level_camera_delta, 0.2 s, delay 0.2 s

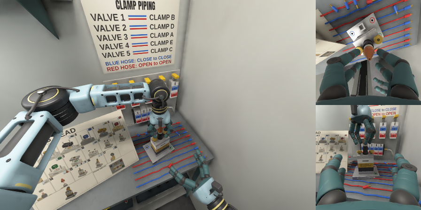R 112 460 204, -51 -7 86, 86 0 51, 112, tips 19 -66 131, 19 66 131, -19 66 131, -19 -66 131. L 11 420 324, 4 100 -3, 100 -4 4, 35, tips 19 26 131, 19 -26 131, -19 -25 131, -19 25 131. Base. Camera 1472, 0 62 78, 100 0 0

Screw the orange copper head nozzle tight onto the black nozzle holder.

R500500500t500500500i500500500m500500500r500500500 L516501510497381504499i500500500m500500500r500500500 B500500500
